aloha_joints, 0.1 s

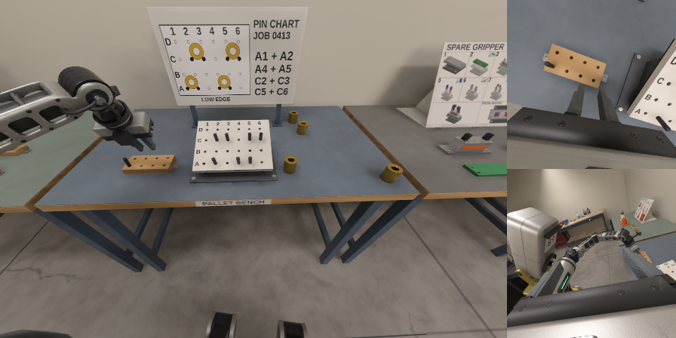R joints 87 34 -29 82 -38 88 -22, 379 -107 520, -31 94 -16, 95 28 -15, 110. L joints 73 69 -67 103 -111 82 48, 500 375 128, 38 10 -92, 26 -97 0, 25. Torso joints 377. Base. Head 6 44. Camera 122 9 433, 71 7 -70, 10 -99 0
[1.272, 1.203, -1.173, 1.806, -1.944, 1.435, 0.835, 0.22, 1.512, 0.593, -0.500, 1.431, -0.671, 1.539, -0.384, 1.00, 0.377, 0.000, 0.000, 0.000, 0.104, 0.770]

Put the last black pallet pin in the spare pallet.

[1.253, 1.242, -1.158, 1.652, -1.890, 1.393, 0.661, 0.22, 1.512, 0.593, -0.500, 1.430, -0.671, 1.539, -0.384, 1.00, 0.377, 0.000, 0.000, 0.000, 0.106, 0.767]
